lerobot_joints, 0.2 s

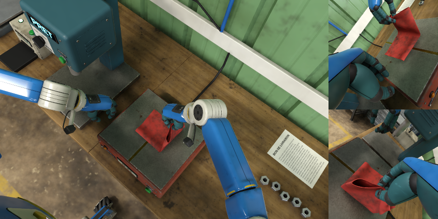R joints 65 35 -65 81 93 -60 -40, 568 16 104, 0 -7 -100, 0 100 -7, 0, tips 15 42 123, 21 55 125, 4 54 124. L joints 24 78 -45 137 40 -57 50, 438 210 105, 0 0 -100, -93 37 0, 24, tips 15 -27 124, 21 -66 126, 4 -67 125. Torso joints 803. Base. Camera 233 -165 937, 39 26 -89, 65 -76 6
{"right_j1.pos": 65.2, "right_j2.pos": 34.8, "right_j3.pos": -65.3, "right_j4.pos": 80.9, "right_j5.pos": 93.4, "right_j6.pos": -60.5, "right_j7.pos": -39.6, "right_grip.pos": 0, "right_thumb_x.pos": 15.3, "right_thumb_y.pos": 41.6, "right_thumb_z.pos": 122.7, "right_index_x.pos": 20.9, "right_index_y.pos": 55.0, "right_index_z.pos": 124.5, "right_middle_x.pos": 3.9, "right_middle_y.pos": 53.9, "right_middle_z.pos": 123.9, "left_j1.pos": 24.3, "left_j2.pos": 78.0, "left_j3.pos": -44.8, "left_j4.pos": 137.0, "left_j5.pos": 39.5, "left_j6.pos": -56.7, "left_j7.pos": 50.5, "left_grip.pos": 25, "left_thumb_x.pos": 15.2, "left_thumb_y.pos": -27.3, "left_thumb_z.pos": 124.0, "left_index_x.pos": 20.8, "left_index_y.pos": -66.1, "left_index_z.pos": 125.6, "left_middle_x.pos": 3.7, "left_middle_y.pos": -66.6, "left_middle_z.pos": 125.0, "t1.pos": 803.0, "forward.pos": 0.0, "left.pos": 0.0, "turn_left.pos": 0.0}

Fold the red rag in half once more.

{"right_j1.pos": 66.7, "right_j2.pos": 32.5, "right_j3.pos": -66.7, "right_j4.pos": 79.3, "right_j5.pos": 91.8, "right_j6.pos": -61.2, "right_j7.pos": -37.7, "right_grip.pos": 0, "right_thumb_x.pos": 15.9, "right_thumb_y.pos": 47.8, "right_thumb_z.pos": 120.6, "right_index_x.pos": 20.3, "right_index_y.pos": 50.7, "right_index_z.pos": 123.2, "right_middle_x.pos": 4.0, "right_middle_y.pos": 52.9, "right_middle_z.pos": 123.5, "left_j1.pos": 24.2, "left_j2.pos": 78.1, "left_j3.pos": -44.8, "left_j4.pos": 137.0, "left_j5.pos": 39.6, "left_j6.pos": -56.5, "left_j7.pos": 50.4, "left_grip.pos": 25, "left_thumb_x.pos": 15.1, "left_thumb_y.pos": -27.1, "left_thumb_z.pos": 124.0, "left_index_x.pos": 20.9, "left_index_y.pos": -65.9, "left_index_z.pos": 125.2, "left_middle_x.pos": 3.8, "left_middle_y.pos": -66.7, "left_middle_z.pos": 125.0, "t1.pos": 803.0, "forward.pos": -0.1, "left.pos": -0.1, "turn_left.pos": 0.0}
